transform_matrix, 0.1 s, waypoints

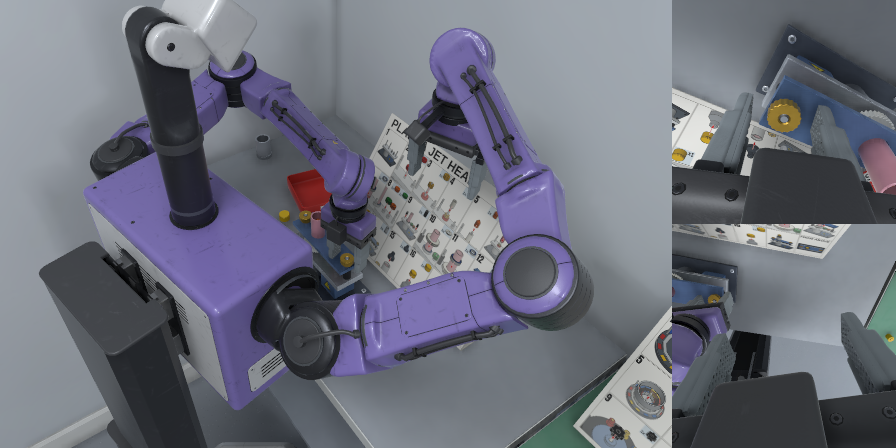R 400 -181 383, 0 0 -100, 19 -98 0, 94. L 334 -33 132, 0 0 -100, -13 99 0, 52. Base. Camera -257 -594 1014, 51 51 -70, 71 -71 0
right matrix: 0.982 0.190 0.001 0.400 0.190 -0.982 0.002 -0.181 0.001 -0.002 -1.000 0.383; gripper: 0.094
left matrix: -0.992 -0.126 0.000 0.334 -0.126 0.992 0.003 -0.033 0.000 0.003 -1.000 0.132; gripper: 0.052
base: 0.000 0.000 0.000

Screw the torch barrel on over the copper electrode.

left matrix: -0.833 -0.554 -0.002 0.338 -0.554 0.833 0.002 -0.023 0.000 0.003 -1.000 0.166
